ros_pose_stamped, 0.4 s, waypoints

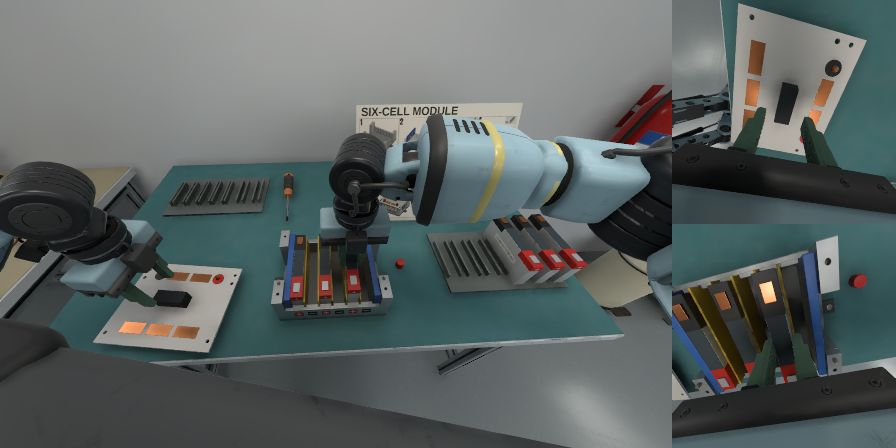R 436 22 100, -1 0 -100, 21 -98 -1, 22. L 323 368 95, -1 -1 -100, 100 8 -1, 46. Base. Head 9 48. Camera 185 12 477, 66 11 -74, 16 -99 0
right_pose: {position: {x: 0.4358, y: 0.0222, z: 0.0998}, orientation: {x: -0.995, y: -0.104, z: 0.006, w: 0.002}}
right_gripper: {position: 0.0217}
left_pose: {position: {x: 0.3231, y: 0.3683, z: 0.0947}, orientation: {x: -0.677, y: -0.736, z: 0.005, w: 0.001}}
left_gripper: {position: 0.0459}
base: {forward: 0.0000, left: 0.0000, turn_left: 0.000}
head: {pan: 0.158, tilt: 0.832}

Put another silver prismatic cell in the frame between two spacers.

right_pose: {position: {x: 0.4358, y: 0.0222, z: 0.0818}, orientation: {x: -0.994, y: -0.108, z: 0.002, w: -0.001}}
right_gripper: {position: 0.0367}
left_pose: {position: {x: 0.3229, y: 0.3680, z: 0.0957}, orientation: {x: -0.677, y: -0.736, z: 0.005, w: 0.001}}
base: {forward: 0.0001, left: 0.0005, turn_left: 0.000}
